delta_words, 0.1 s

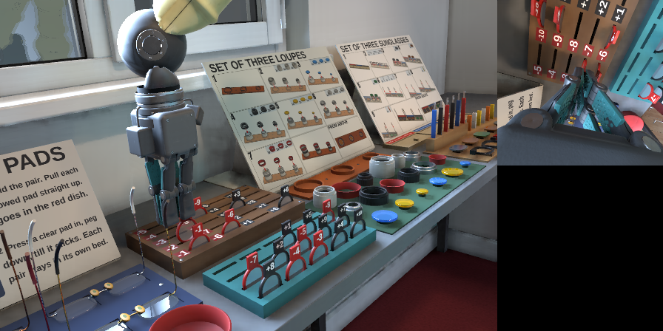R -125 238 583, 0 100 1, 70 1 -71, 3. Camera 294, -2 30 96, 100 8 0

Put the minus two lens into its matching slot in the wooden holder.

R down 13 near 1 close 3
